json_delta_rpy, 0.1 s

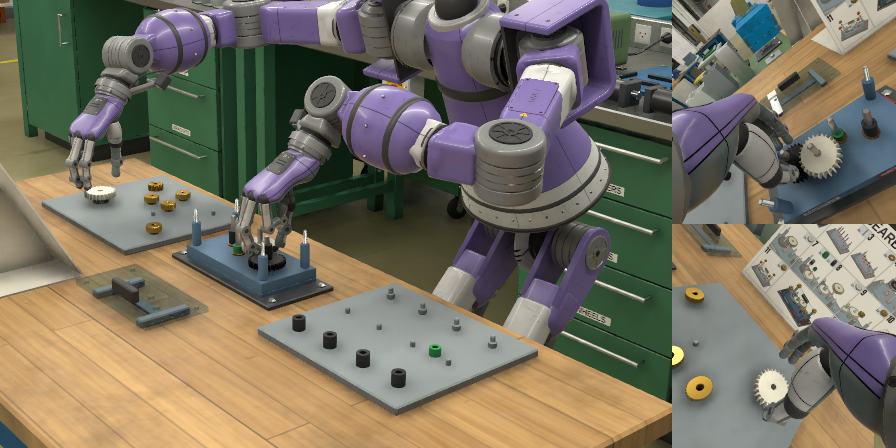R 551 -403 62, 2 0 -100, 94 35 1, 67, tips 15 5 125, 24 87 126, 7 88 126, -10 40 66. L 519 55 71, 4 0 -100, -100 0 -4, 29, tips 15 -25 124, 24 -69 125, 6 -69 125, -10 -40 62. Base. Camera 1408 1311 662, -59 -73 -34, -78 63 1

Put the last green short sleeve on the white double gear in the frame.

{"left": {"position": {"x": -0.3, "y": -0.3, "z": 1.5}}}
